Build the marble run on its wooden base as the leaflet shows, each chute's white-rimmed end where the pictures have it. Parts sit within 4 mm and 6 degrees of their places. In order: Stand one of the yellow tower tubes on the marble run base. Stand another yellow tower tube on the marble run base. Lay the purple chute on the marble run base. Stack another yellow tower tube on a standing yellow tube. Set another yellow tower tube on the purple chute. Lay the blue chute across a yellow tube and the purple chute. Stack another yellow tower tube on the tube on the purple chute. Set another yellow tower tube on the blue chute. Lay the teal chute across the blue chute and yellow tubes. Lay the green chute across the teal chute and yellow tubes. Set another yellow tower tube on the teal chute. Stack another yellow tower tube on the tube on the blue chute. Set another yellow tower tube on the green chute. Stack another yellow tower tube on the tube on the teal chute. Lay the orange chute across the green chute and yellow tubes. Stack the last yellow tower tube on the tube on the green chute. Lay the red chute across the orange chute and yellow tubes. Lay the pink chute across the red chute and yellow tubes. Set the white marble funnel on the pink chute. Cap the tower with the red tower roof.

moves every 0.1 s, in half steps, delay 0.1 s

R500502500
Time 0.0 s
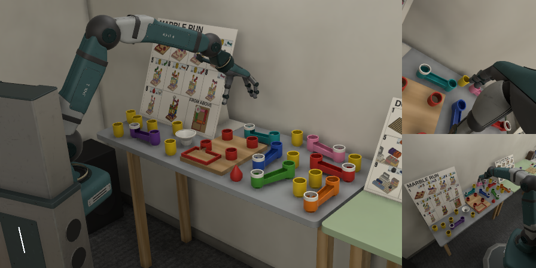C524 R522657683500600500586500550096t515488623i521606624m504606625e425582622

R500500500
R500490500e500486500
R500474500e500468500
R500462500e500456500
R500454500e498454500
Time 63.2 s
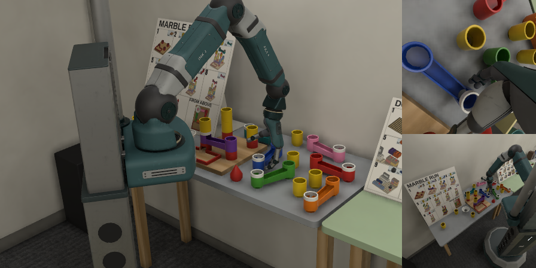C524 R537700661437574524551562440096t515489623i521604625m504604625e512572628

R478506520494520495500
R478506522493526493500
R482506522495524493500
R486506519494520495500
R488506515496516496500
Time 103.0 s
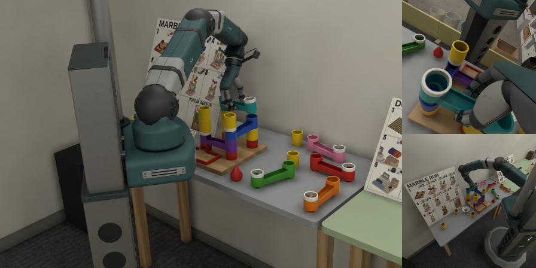C524 R522672706530595491427517434026t515525624i521565625m504567626e492587656

R500512498500500500500
R500510496504500498500
R500510496
R500510498502500498500
R500510500502500498500t500513497i500493498m500495498
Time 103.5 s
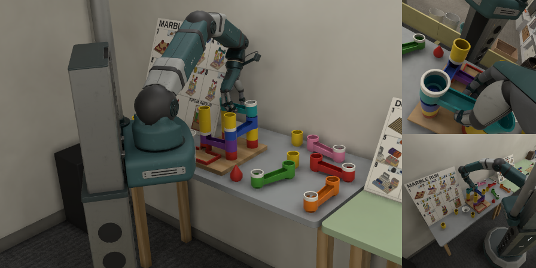C524 R522674706530595491427516434026t515525624i521564625m504567625e492589656

R500508500t500503500i500499500m500499500
Rt500498500i500502500m500502500
Rt500496500i500504500m500504500
Rt501495500i500505500m500506500
Rt501489500i500514500m500513500
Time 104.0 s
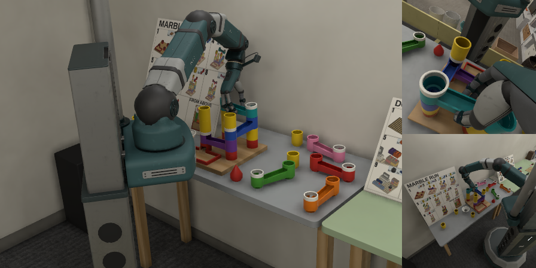C524 R522675706530595491427517434030t514523624i521566625m504568625e492588656

Rt501491500i500512500m500510500
Rt500495500
hold
R500496498
R503478494500502500500
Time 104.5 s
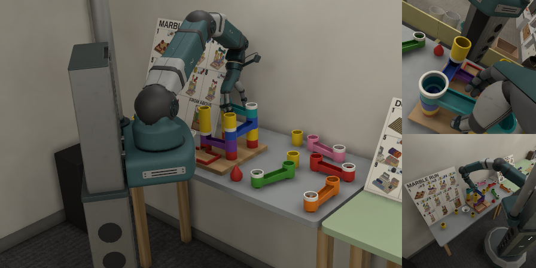C524 R522675706530595491427517434051t515514625i521579625m504580625e492588656

R510460481498506500500
R518452460494510501500
R527454436490514503500
R533460417488520503500
R536470405485524504500t500497500i500503501m500502500
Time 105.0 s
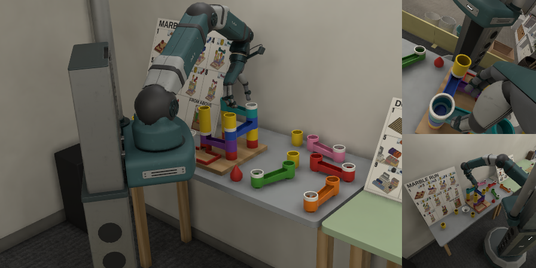C524 R526665697529595486422515439051t515514625i521580625m504580625e494581651

R537484399483526506500
R531502399481526506500t500498500
R521522400481528504500
R510538403482526502500
R504554408484526502500
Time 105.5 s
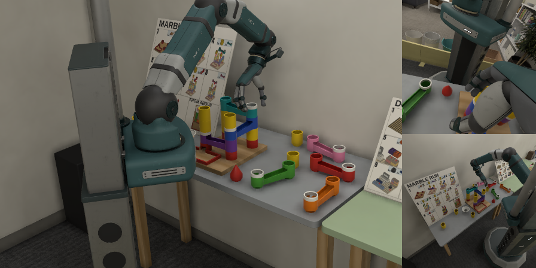C524 R534661670520592467410504457056t515512625i521583626m504582625e502573639

R499564411486524501500
R495570415488524499500
R493572419490522499500
R490570421490522499500
R492566427490522499500
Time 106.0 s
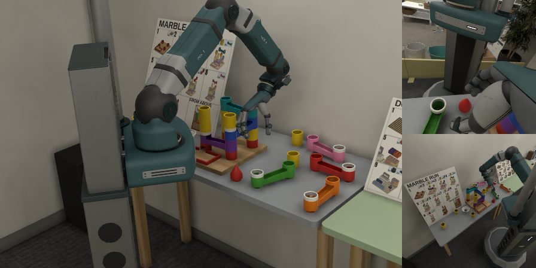C524 R534677646510587453402500478056t515512625i521583626m504582625e510574634

R493556437492520499500
R493544451496514498500
R492532465498510498500
R494522477498508500500
R497512490498504500500
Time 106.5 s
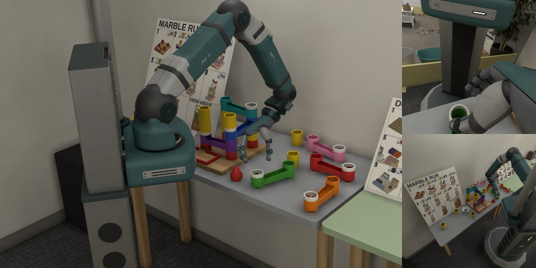C524 R532690630503584446400500494056t515512625i521583626m504582625e517577630

R500506498
hold
hold
R500520502
R500536504
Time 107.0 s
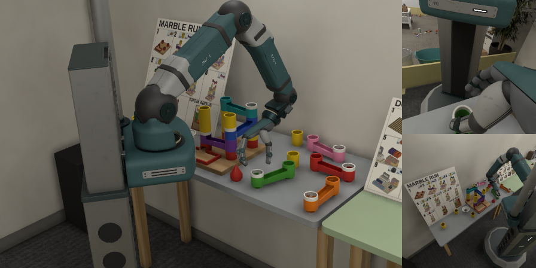C524 R532691629502584446400500496056t515512625i521583626m504582625e518578629

R502542504
R502540500t500504500i500496500m500497500
R502532498
R500520500t500509500i500491500m500491500
R498512500t500503500i500498500m500499500
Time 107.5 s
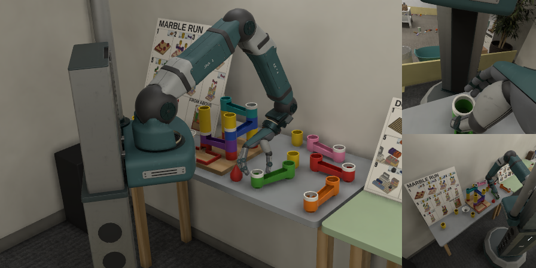C524 R532700630502584445400500496050t515515625i521579626m504579625e521584632

Rt501510499i500494499m501497500
R500506500t500504500i500494500m500495500
R502506500t500504500i500494500m500495500
Rt500498500i501500500m500495500
R500506500t500508498i500496498m500500499
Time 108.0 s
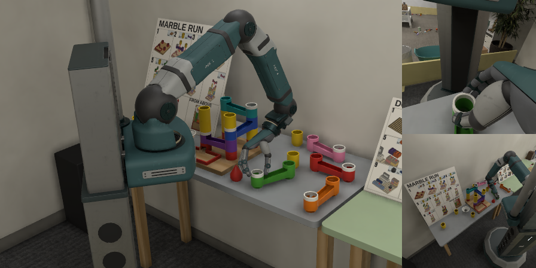C524 R532701630502584446400500496038t515520625i521573626m504573625e521585632

Rt501517496i500491497m500498498
Rt501520495i499488497m500497498
R500500500m500495499
R502486502500502498500t501518496i499487498m500494499
R501468506497504492500
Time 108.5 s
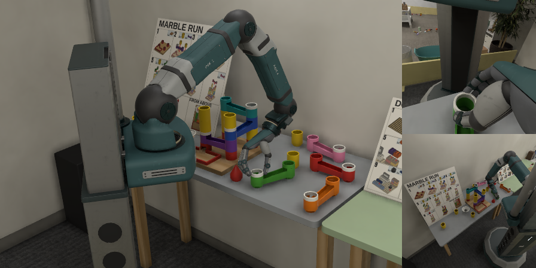C524 R532700630502584446400500496035t515523624i521572625m504573625e521585632

R504458515494512481500t502519495i500487497
R508454523491520471500
R511458533490530461500
R510462541491536453500
R507462545493542451500
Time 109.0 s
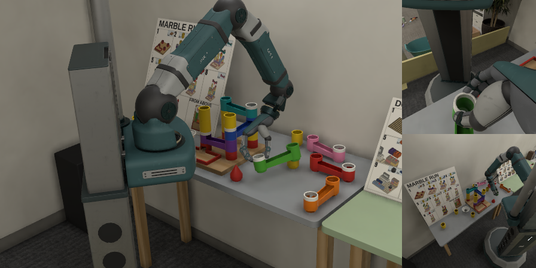C524 R534688636513578439404526513035t515523624i521572625m504573625e514575630

R507458547495548451500
R507456547499552454500
R509456549503554456500
R507454549504554458500
R503452551508556463500
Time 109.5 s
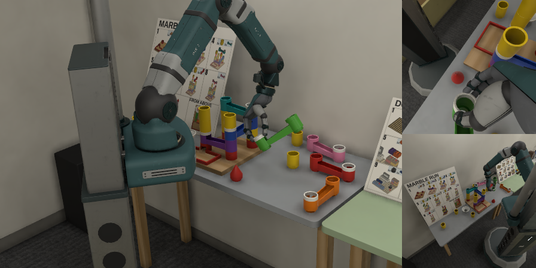C524 R536676649514570431438561550034t515523624i521572625m504573625e504564627

R498452554512558463500
R494454556516558465500
R492456559519558470500
R487458561523560474500
R483462565527560477500
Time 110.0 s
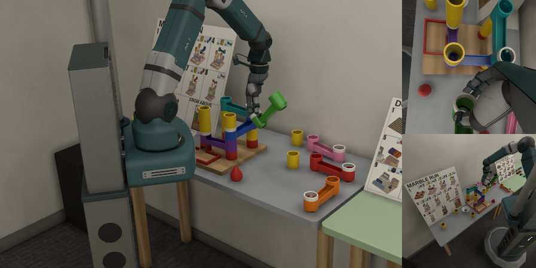C524 R534663664500577437493563577034t515523624i521572625m504573625e493554621

R481462566528560481500
R477464566532558485500t503519495
R473468566535558490500
R471470565537558494500
R471474567540556498500
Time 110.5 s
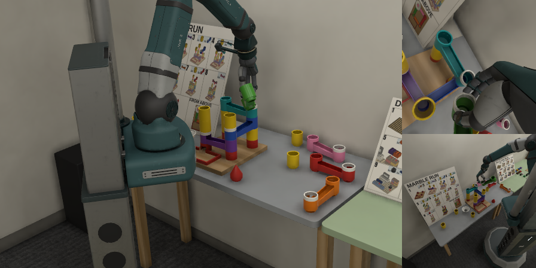C524 R527653683484593466546538581034t516523624i521572625m504573625e483548615

R471478569542556502500
R471482569544554507500
R471486567545548511500
R471492561545544513500
R476498554543538515500
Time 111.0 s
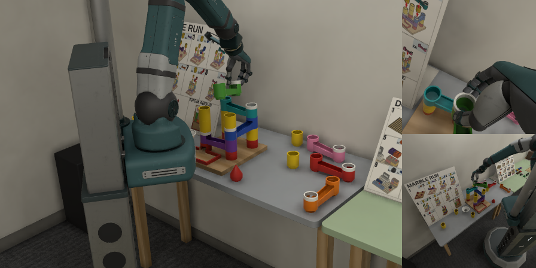C524 R520647701474596509577515562034t516523624i521572625m504573625e477545611

R479504546537532514500
R482514536531524513500
R483522528525518513500
R488530519517512508500
R493530509510506505500
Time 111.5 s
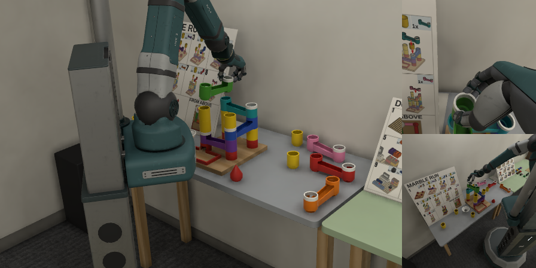C524 R514648714470583547590509542034t516523624i521572625m504573625e476546615

hold
R500508500
hold
hold
R504486498
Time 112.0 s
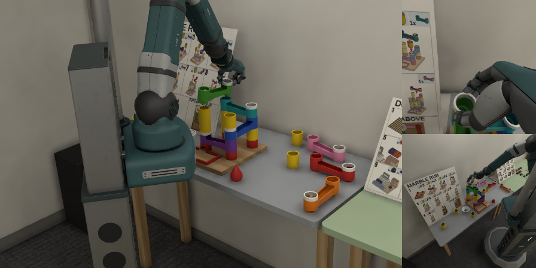C524 R514651715470581550591509540034t516523624i521572625m504573625e477547617

R510470497498502500500
R523466488498504500500
R540476480496506500500
R560488468496510498500
R575500458494512497500
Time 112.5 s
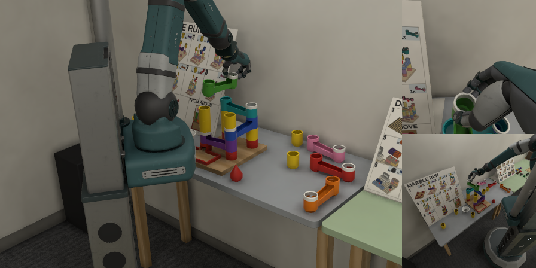C524 R520644712472582549592509537034t516523624i522572625m504573625e476546613

R586508449494514495500
R592514445495514493500
R593526441495514493500
R591536443497514494500
R584550445497512492500
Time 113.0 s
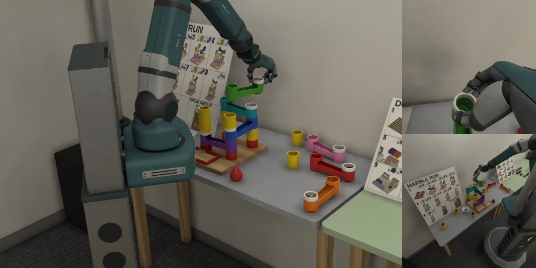C524 R543648699482586549597507525034t516523624i522572625m504573625e482546611

R576564448497510492500
R563578452497508494500
R553588459499508494500
R544596462498508496500i498487497m501494498
R538600462498508498500
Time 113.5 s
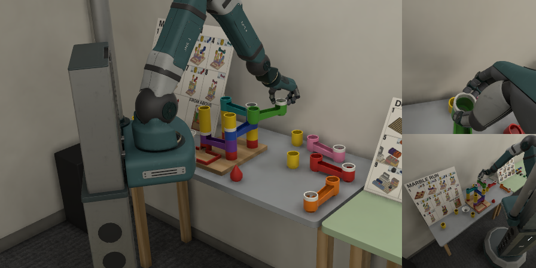C524 R560666688491587548599501516034t516523624i521572625m504573625e495553616

R530598465498508498500
R521592468498506500500
R515580475498504500500
R510566483500504500500
R507550493t501520495
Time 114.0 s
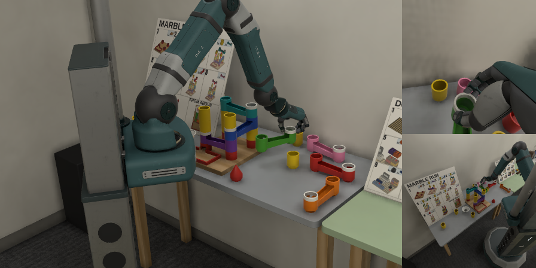C524 R566687681494588547599501512034t516523624i520572625m504572625e509565624

R504536496
R500522498
hold
hold
hold
R500512500496496500500
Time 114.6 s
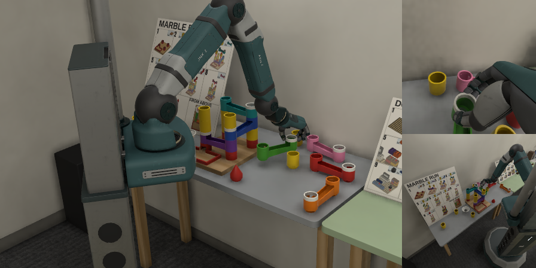C524 R567695680494588547599501511034t515523624i520572625m504572625e513571626

R500520502494494499500
R502524502
R502524502
R500520500
R500514500t501515497i500491498m501496499
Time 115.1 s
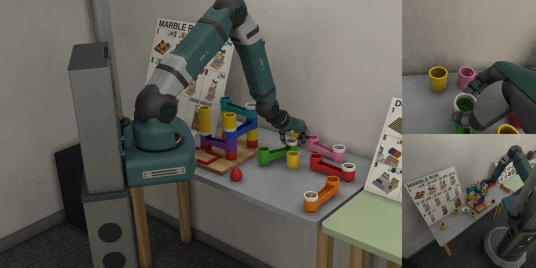C524 R567699681493589545599501513034t515523624i520572625m504572625e515573628

Rt500505500i500497500m500499500
R498508500t500499500i500501500m500501500
R498506500t500497500i500503500m500503500
R500502500t500496500i500505500m500505500
R500502500t500490500i500510500m500510500
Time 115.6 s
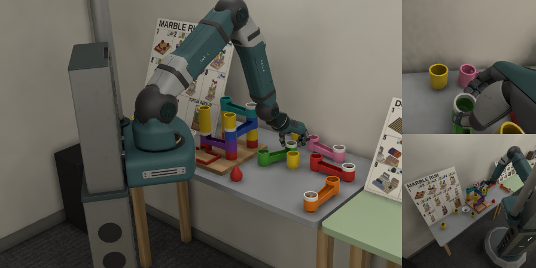C524 R567701681493589545599501513038t515521624i520574625m504574625e515575628

Ri500508500m500507500
Rt500494500i501505500
hold
R500500498
R498486498500500502500
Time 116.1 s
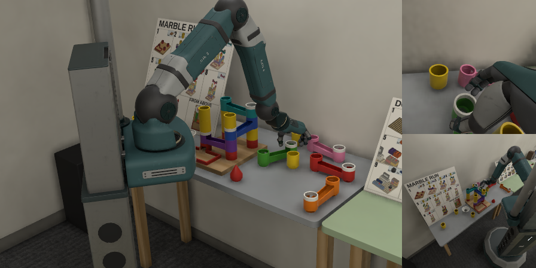C524 R567700681493589545599501513056t515511624i521582625m504582625e515574628

R494470497500502504500
R488462495503508510500
R481462490506516517500t500495500i500505500m500505500
R472468483507526527500t500489500i500511500m500511500
R462478480509532533500
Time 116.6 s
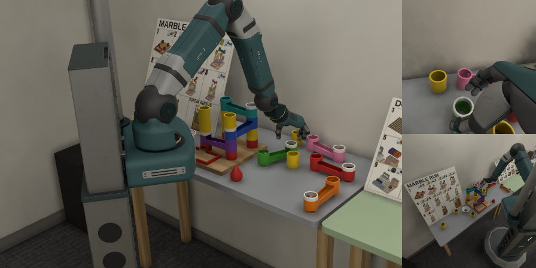C524 R564692679490588547599508507058t515511624i521583625m504583625e511567625

R452482475510540539500
R447484470507546543500
R447488468506548543500
R447494468504550539500
R451500469502546534500
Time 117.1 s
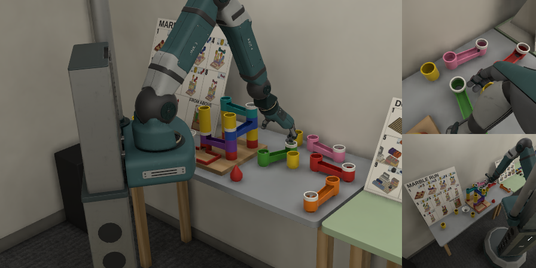C524 R552686672481578559586542472078t515500624i521593625m504593625e502558619

R457504471499542530500
R466506476497534526500
R472506481496528520500
R479506488497520514500
R487506493497514510500
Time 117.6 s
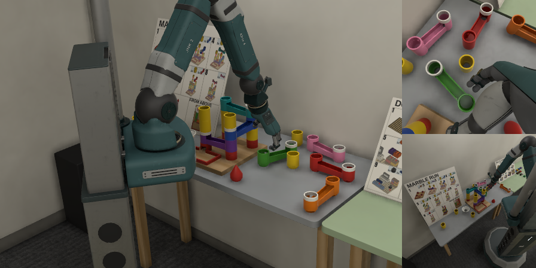C524 R542686666485574566558561446078t515500624i521593625m504593625e497554616

R492506495499508506500
hold
R500504500500500500500
hold
R500506500
R500520502
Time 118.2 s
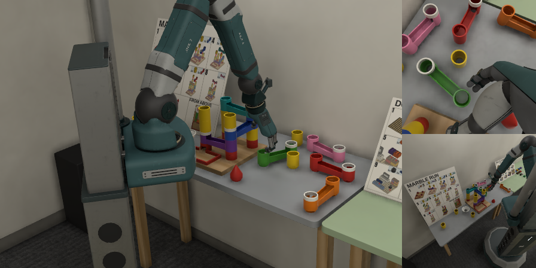C524 R540686664486574566551563441078t515500624i521593625m504593625e497554616

R500536502
R502550502
R502554502
R502548500
R502540500
